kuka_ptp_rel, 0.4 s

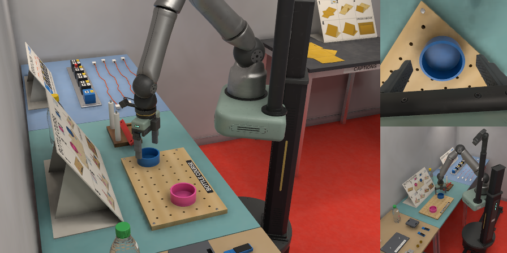R joints -35 38 15 117 -20 28 79, 346 334 788, 0 0 -100, -25 -97 0, 102. Torso joints 487. Base. Camera -13 1596 1546, 15 -88 -46, -99 -17 1

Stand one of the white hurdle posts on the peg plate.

PTP_REL {A1 15.85, A2 -7.57, A3 9.15, A4 -1.88, A5 0.33, A6 10.63, A7 -27.56}
GRIP(61.8)
